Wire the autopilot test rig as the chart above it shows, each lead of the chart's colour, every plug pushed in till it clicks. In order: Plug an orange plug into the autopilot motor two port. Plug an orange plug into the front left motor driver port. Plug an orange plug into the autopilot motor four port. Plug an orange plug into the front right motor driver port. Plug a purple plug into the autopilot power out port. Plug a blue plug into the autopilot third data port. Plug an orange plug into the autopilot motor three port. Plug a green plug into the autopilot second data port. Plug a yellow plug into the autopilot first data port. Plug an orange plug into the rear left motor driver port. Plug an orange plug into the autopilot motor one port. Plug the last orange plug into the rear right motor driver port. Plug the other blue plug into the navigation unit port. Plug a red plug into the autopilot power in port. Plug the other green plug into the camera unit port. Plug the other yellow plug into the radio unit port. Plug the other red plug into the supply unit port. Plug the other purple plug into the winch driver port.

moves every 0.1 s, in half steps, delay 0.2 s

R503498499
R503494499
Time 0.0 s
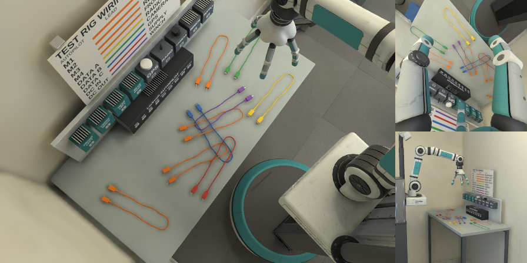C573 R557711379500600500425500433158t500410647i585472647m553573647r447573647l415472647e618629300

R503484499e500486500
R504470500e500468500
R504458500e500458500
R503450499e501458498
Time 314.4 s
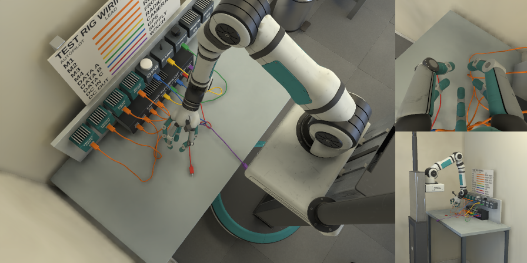C573 R488784323473565429433541562052t500466647i532490647m520528647r480528647l468490647e524645356

R530524481497446514500
R530526481498446513500
R526528479502448510500
R522528478504452511500
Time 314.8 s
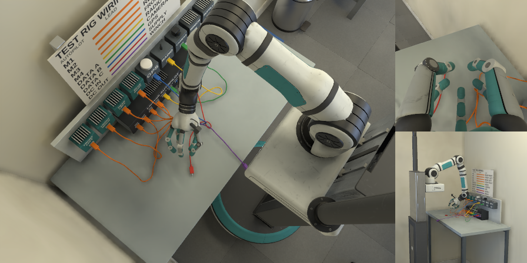C573 R495789319498562421410533528052t500466647i532490647m520528647r480528647l468490647e519653354

R518528478504458511500
R515528479504466509500
R513526479504476506500
R509522482503486504500
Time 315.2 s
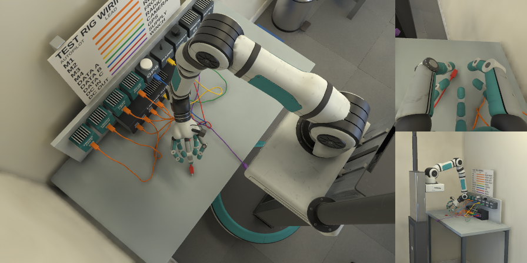C573 R500796314520564426403526495052t500466647i532490647m520528647r480528647l468490647e514659348

R507512490502494501500
hold
hold
R502498501
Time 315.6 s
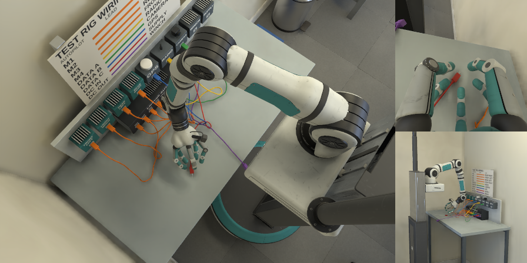C573 R501800311526566429404524486052t500466647i532490647m520528647r480528647l468490647e512661345

R501500498
R501506494499508502500
R502514487499516502500
R501524485500520500500
R499530484500522500500
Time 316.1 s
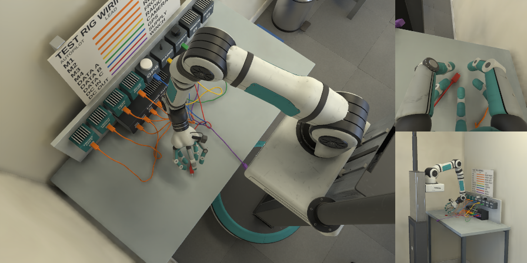C573 R501801310523566428403523491052t500466647i532490647m520528647r480528647l468490647e512662346

R501530485500518500500
R501526489500512500500
R503522495
R503514499t500502500i497500500m499498500r502498500l502501500
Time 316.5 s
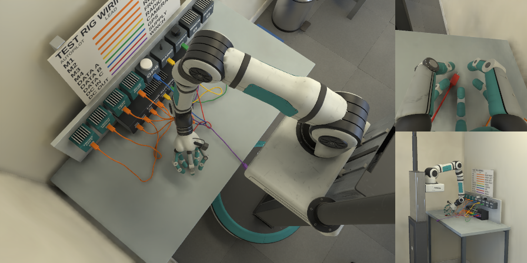C573 R500808306513566426403524504052t500466647i532490647m520528647r480528647l468490647e511668346

R502508501t500506500i494501500m497495500r504495500l505502500
R502506501t500509500i491503500m495492500r504493500l508503500
R503506499t500511500i489504500m494491500r505491500l509504500
R503506499t500506500i494502500r502495500l509504501
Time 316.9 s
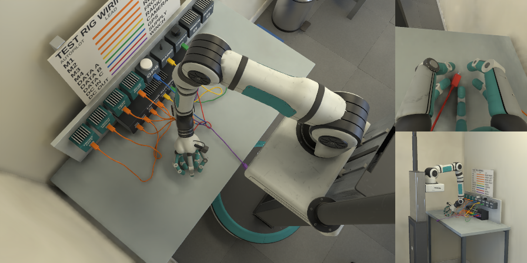C573 R500811306512566426403524506045t500470647i529490647m518525647r484525647l472490646e510670346

R503504499t500506499i494502499m496495499r502495500l504502500
R504504500t500502499i496501498m498497498r501497499l502502499
Rt500508496i487504493m493491494r505489494l510505493
Rt500513492i481506488m489484488r509482488l517508488
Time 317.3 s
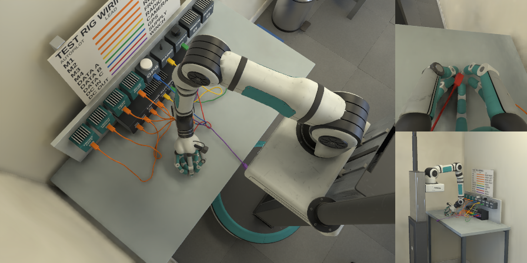C573 R500812306512566426403524506027t500479646i521493647m513518647r489519647l480491647e510671346

R504502497t500515491i479507487m487483487r511479486l520510486
Rt500511493i485505490m490487490r509481487l518511487
R502496501t500508496i490504493m493490492r506483489l515512489
Rt500508495i489504492m492489491r507482488l516513488
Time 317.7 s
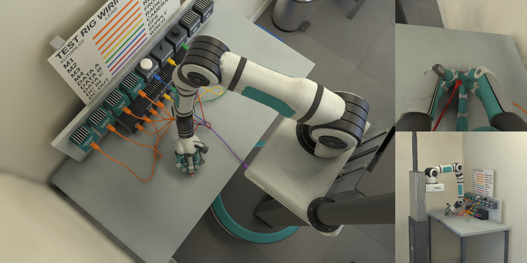C573 R500813306512566426403524505009t500488641i507497639m506509640r496515643l487489642e510672346

R504488502i490504493r506482489
R504482500t500504498i494502496m495493495r503486492l511511492
R503480499t500506496i492503494m493491493r505484490l513512490
R503482499i491503494m493490493l514512490
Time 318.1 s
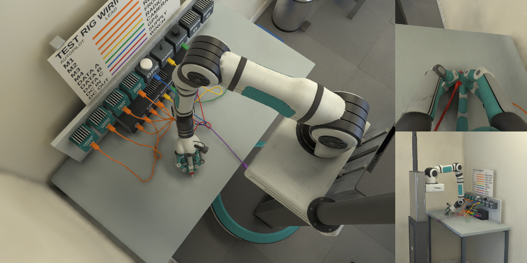C573 R500811306512566426403524505008t500489641i507497639m506509640r496515643l487490642e510670346

R502478501
R502474501r505483489
R502472501
R503474499m493490492
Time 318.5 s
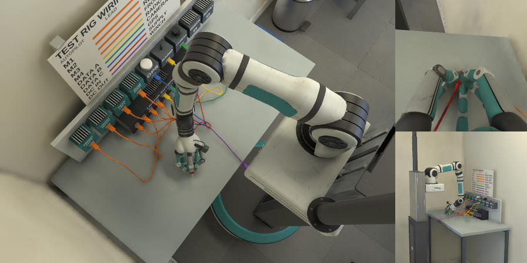C573 R500807306512566426403524505009t500488641i507497639m506508640r496515643l487489642e511665346

R503484499
hold
R502498501
hold
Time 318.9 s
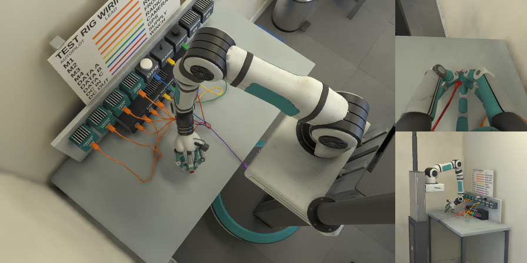C573 R500803306512566426403524505009t500488641i507497639m506508640r496515643l487489642e512662345

hold
hold
R506490510499504502500
R510480521499506502500
R516470530496510503500l514513489
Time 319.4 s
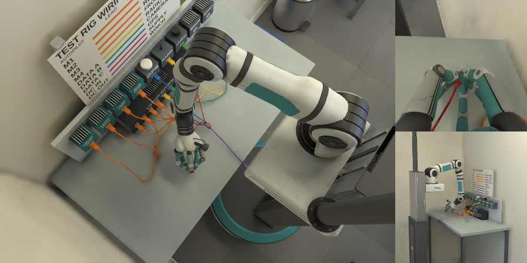C573 R500803306512566425403524506009t500488641i507497639m506508640r496515643l487489642e512661346

R521464539496512503500
R526458551496516503500
R532452556495518502500
R535450560492522503500
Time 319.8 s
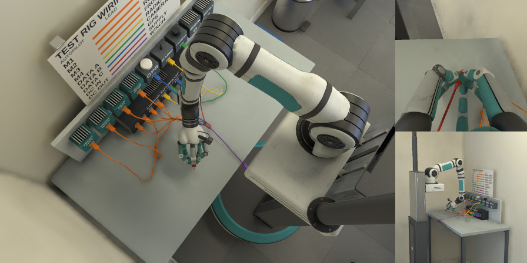C573 R503796314504564423403522514009t500488641i507497639m506508640r496515643l487490642e519655355

R536450563492524503500t500509495i488504491m491488490r506480487l517514487
R538450566492524503500t500511493i485505488m489485487r508478484l520515484
R540452567492526503500t500513491i483506486m488483484r510475481l523516481
R540458567490528502500r511476481l523515481
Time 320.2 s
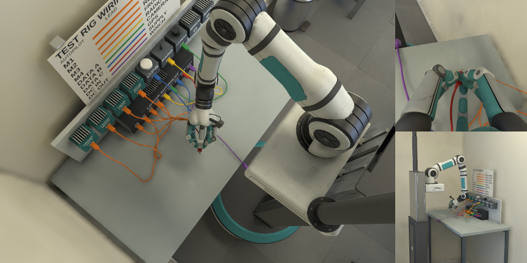C573 R510785327489560421407521529008t500489641i507497639m506508640r496514643l487490642e532646368

R538460571490528502500
R537466574490528502500
R537472574488528501500
R536476576487528498500
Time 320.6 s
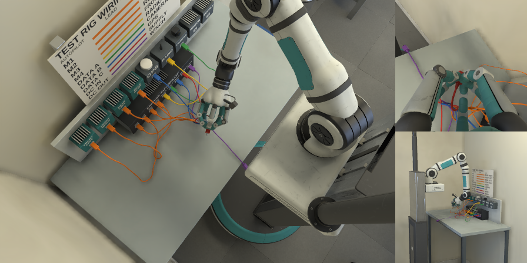C573 R518776343470554421415522547007t500489641i506498638m507508640r497514642l488489642e549642379

R535480578487530498500t500510493i487505489m489486487r508479484l519514484
R535484578489530499500t500512491i484506487m487484484r509477481l522515481
R537488577492530498500
R537490577493532496500t500508496i490504493m491489491r506482488l516513488
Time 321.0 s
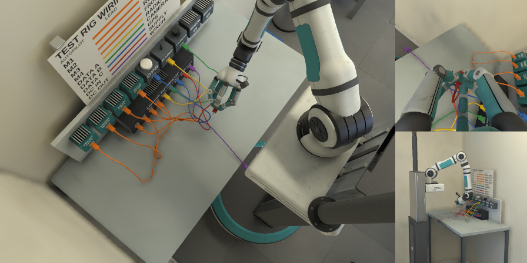C573 R525771361453547425428528563007t500489641i506498638m507508640r497514642l488489642e565642387

R535492578494534495500t500505497i493503495m492491493r504484490l514512490
R531496581496538494500
R526496578501542494500t500506496
R520496575504544493500t500509495i489504492m491488490r507481487l517513487
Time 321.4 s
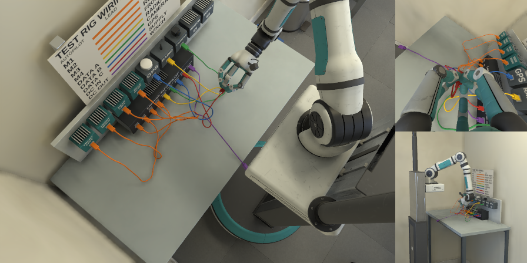C573 R532769379437545437447534578008t500489641i506498639m507508641r497514643l488490643e579643391

R513498572506544492500t500511493i486505489m489485487r508478484l520514484
R507498566509544491500t500509495i489504492m491488490r507481487l517513487
R503496564509544491500t500510493i487505489m489485487r508479484l520514484
R501498561507544490500t500513491i484505487m487483484r510476481l522515481
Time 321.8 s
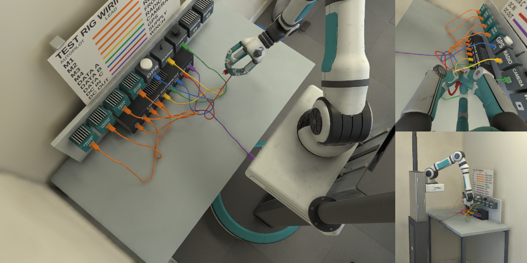C573 R536769396422550462477533591008t500489641i505498639m507508641r497514643l488490643e587639390

R499498560507544490500
R497498559507546490500t500512491
R495498558506546492500
R494500557504546496500
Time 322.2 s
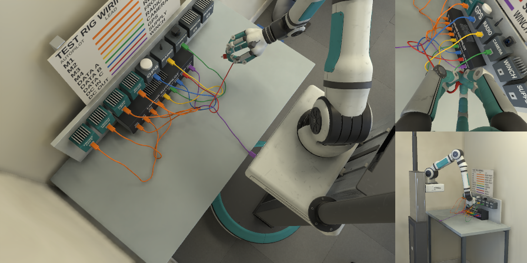C573 R535769412419557492511529595007t500490641i505498638m506508640r497514642l488489642e588635387

R493502559504546497500
R493502563503546499500
R490502564503546499500
R485504566503544499500
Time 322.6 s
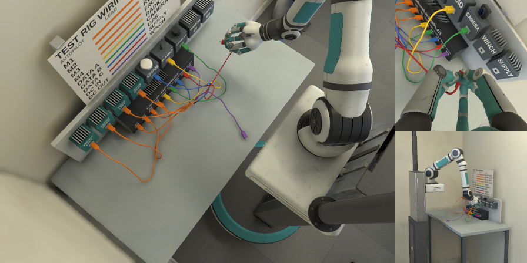C573 R534770426423560522545526586007t500490641i505498638m507508640r497514642l488489642e584634386

R479504563504540502500
R474502556504532502500
R472502546502522501500
R472500533502512501500
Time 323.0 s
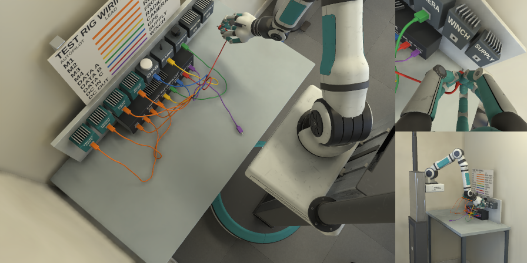C573 R530771441433559545569525568007t500490641i505498638m507508640r497514642l488489642e577636387

R477498520502506501500
R488498510
R497498501t500507495i491503493m491488490r506482487l516513487
Rt500505497i494502495m492490492r504484490l513512490
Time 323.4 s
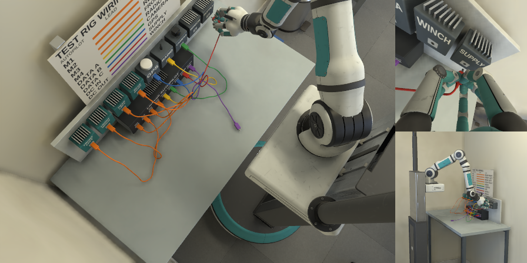C573 R525772448437559551574525562007t500490641i505498638m507508640r497514642l488489642e572638387

hold
Ri493503495
hold
hold
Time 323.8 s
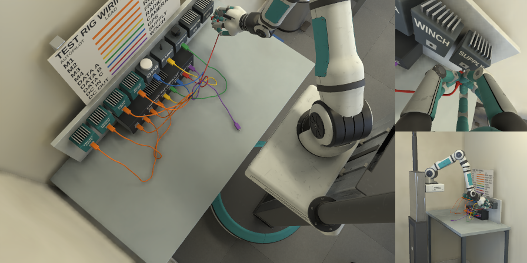C573 R525772448437559551574525562008t500489641i505498638m507508641r497514643l488489642e572638387

R501498498
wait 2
R499496497500502500500
R497496496498504499500
R496498498
R495498502
R493498505
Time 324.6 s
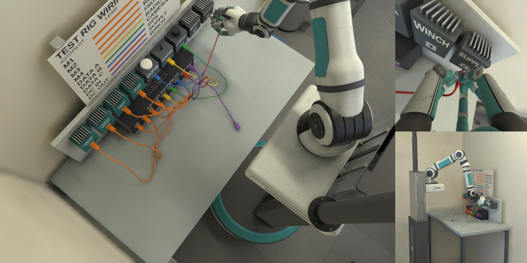C573 R524771448438559552575525561008t500489641i505498638m507508641r497514643l488489642e571637386

R491498504
R490498506
R489498508
Rt500509495i490504493m491488490r507481487l517513487
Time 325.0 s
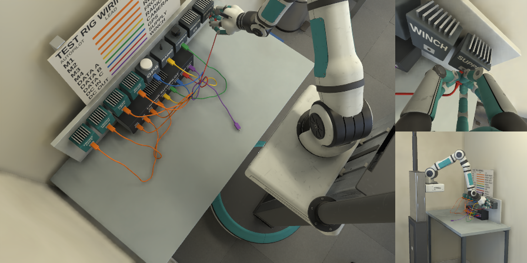C573 R522771450438559552575526560008t500489641i505498638m507508641r497514643l488489642e570638386

Rt500511493i487505490m489485487r509479484l520514484
Rt500513491i484505487m487483484r510476481l522516481
hold
R494498504i485505488
R487496507499500497500
R483494512496500494500
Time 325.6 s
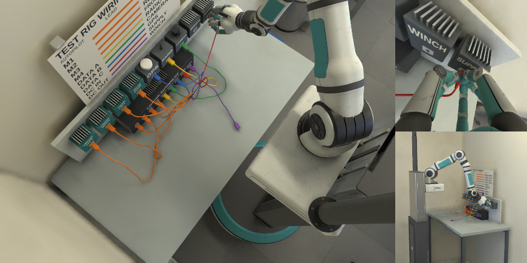C573 R522771450439560552576526560008t500490641i504499638m506508641r497514642l488489642e570638386

R481494515496498494500
R479496516497498496500
hold
hold
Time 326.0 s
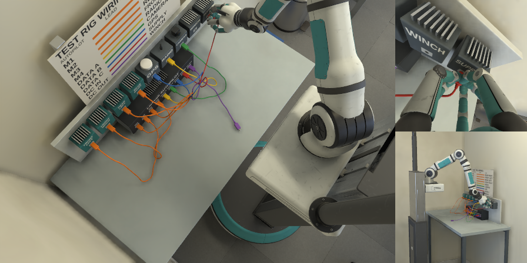C573 R520771451441564550576524560008t500490640i504499638m506509640r497514642l488489642e569636385

hold
R491496504t500509494i489503491m490485487r510480484l520512485
R497496501t500499499i502499500m498496496r502491494l508507494
R499496497t500486504i518494507m507510504r492505502l492501502
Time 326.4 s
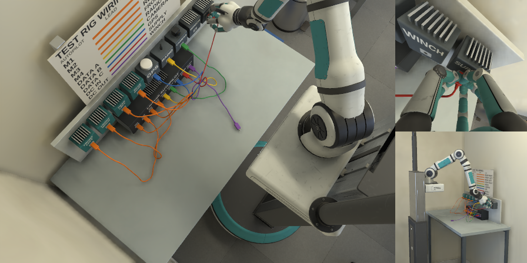C573 R520771451441564549577524559008t500490640i504499638m506509640r497514642l488490642e569636385

R499494497t500482506i523493509m511515506r489511504l486499504
R504492496m509514506r487511505l484499505
R507488495i519494507r488509504l485500504
R508482493i517494506r494502502l494502502
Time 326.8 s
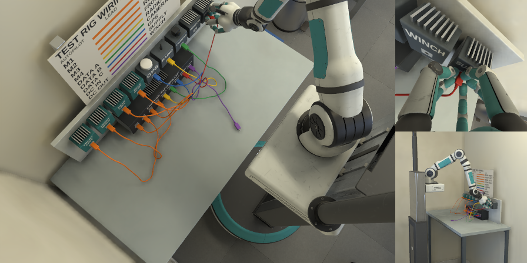C573 R521771450441564549576524560035t500473646i515495642m515520645r488523646l477489645e569636384

R512480490t500499500i516495504m501502500r498499500l498502500
R519478485t500498500i515495503m502502500r500499499
R526474479501500498500i512496502l500500499
R536476469503498495500i502499500
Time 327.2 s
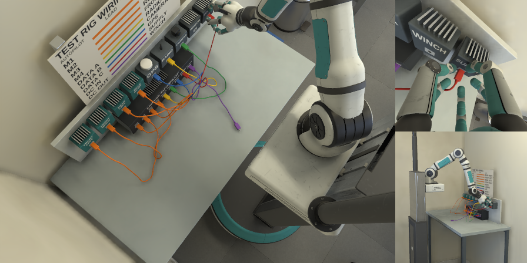C573 R523767448441564550576524560043t500471647i532490647m517524646r482525647l471491647e571632382

R540478460507496490500t500498500i496501499m501502500r499501500l498499500
R537482454513492478500t500497500i495502498m502503500r498503500l497499500
R529486447517486466500t500497500i497501499
R522494442517478457500
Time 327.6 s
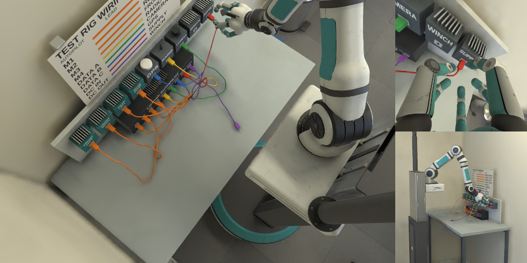C573 R532762441445566551576513564047t500468647i534489647m519526646r482526646l470490647e574624377

R517502439517474453500
R515508438513470451500
R515512438507468450500
R515516438502464452500
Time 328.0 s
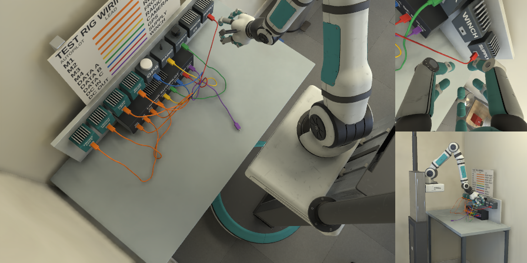C573 R536763428460576551561480577052t500466647i533489647m520528647r480528646l468490646e571618368

R514518437496460455500
R513518439491458460500
R514518442488456462500
R514518445485454463500
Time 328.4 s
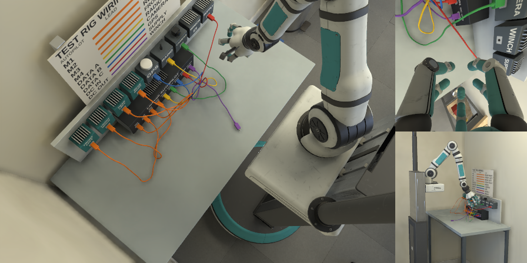C573 R539767414475588540526467591052t500466647i533489647m520528647r480528646l468490646e568615363

R515518447483454467500
R515516452481454470500
R517516453478454473500
R518518451477454475500
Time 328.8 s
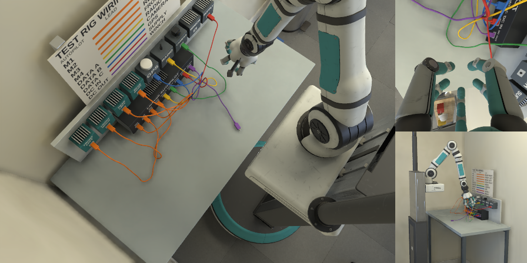C573 R542772401488597522485477596052t500466647i533489647m520528647r480528646l468490646e566614361

R517518448478456478500
R517516448476456481500
R518516446475454483500
R516520445473454487500
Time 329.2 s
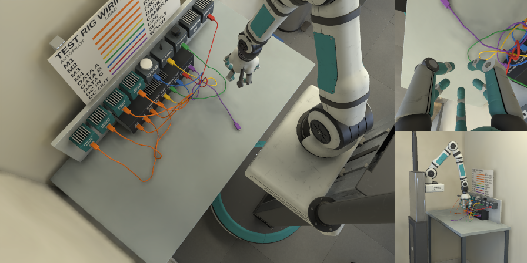C573 R546776390501600502450499587052t500466647i533489647m520528647r480528646l468490646e562616362

R513520446471456487500
R510520449469456491500
R506520452470456494500
R504522457467458495500
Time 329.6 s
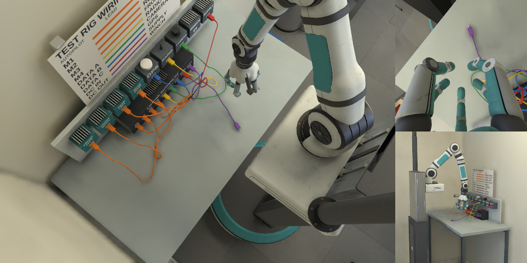C573 R549781377513598483425521562052t500466647i533489647m520528647r480528646l468490646e557621365

R501524462465458498500
R499526466464460500500
R497526470463460502500
R495528475462462504500
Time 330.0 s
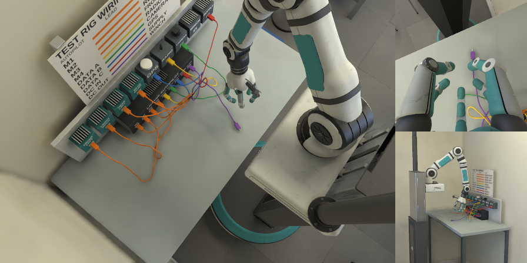C573 R549786368524590464410535528052t500466647i533489647m520528647r480528646l468490646e550631371

R494530477462464505500
R493530479461466507500
R494530481462468508500
R497530483467474508500
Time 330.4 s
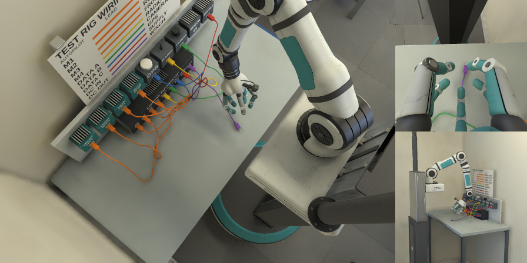C573 R548792363534578447406534490052t500466647i533489647m520528647r480528646l468490646e543645376

R500528482472480506500
R502526483480486504500
R504522487487492503500
R504512491
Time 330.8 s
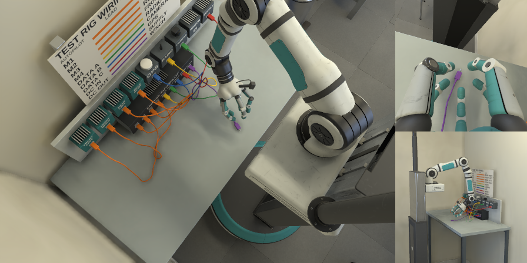C573 R547798359540567437408525469052t500466647i533489647m520528647r480528646l468490646e538658379

R504504497499500502500
hold
R502498501
R501500498
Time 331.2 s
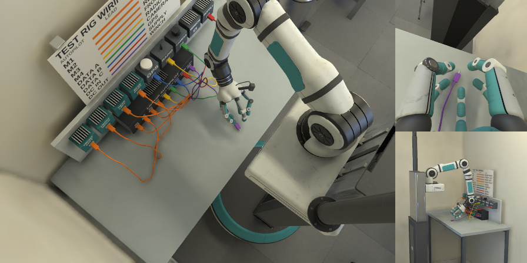C573 R548800357540565436409523467052t500466647i533489647m520528647r480528646l468490646e538660380

R502506492
R501516485
R501524480
R502530479
R503530481
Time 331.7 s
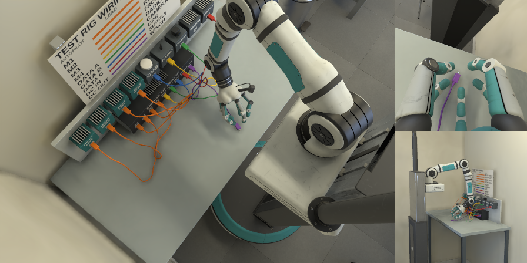C573 R548803355540565436409524467052t500466647i533489647m520528647r480528646l468490646e536663379

R502528487
R501522494
R501514498t500502500i498501500m499499500r501499500l501500500
R503510499t500505500i495502500m497496500r503496500l505501500
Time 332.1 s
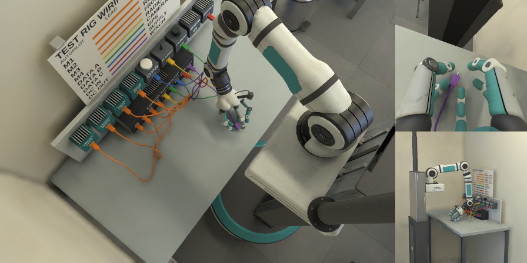C573 R548809352540565436409524467052t500466647i533489647m520528647r480528646l468490646e534668379

R503508499t500509500i492503500m495493500r504493500l507503500
R503506499t500511500i489503500m494491500r504492501l509504501
R503506499t500510500i489503500m493490500r504491501l509504501
R503506499t500507497i490503496m494492496r504492497l508504497
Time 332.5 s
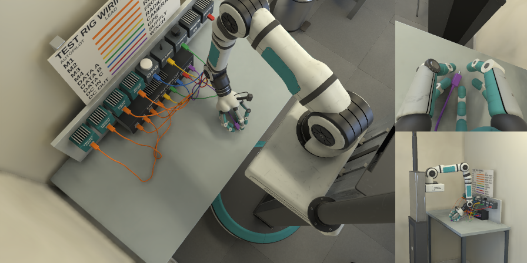C573 R547811352540566436409524467040t500472647i528491647m517524647r485523646l474490646e534670380

R503504499t500513492i480507488m488484488r511483488l519507488
R503502499t500518487i474509480m484478481r515476480l526511480
Rt500514491i480507486m488483486r511479484l522511484
R503500499t500508495i489504492m492489492r506482488l516513487
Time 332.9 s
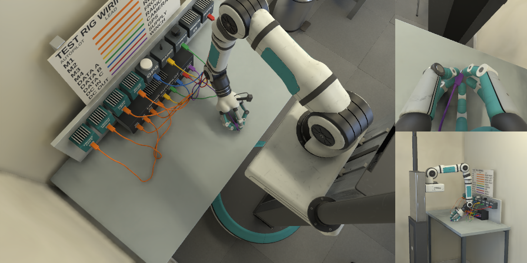C573 R547813352540566436409524467013t500486642i511496641m507510640r494516643l486490643e534671380

Rt500511494i485505489m489486488r509479484l521515483
Rt500511493
R502496501m489485487
R502490501t500510493i486504489m490486487l520515483
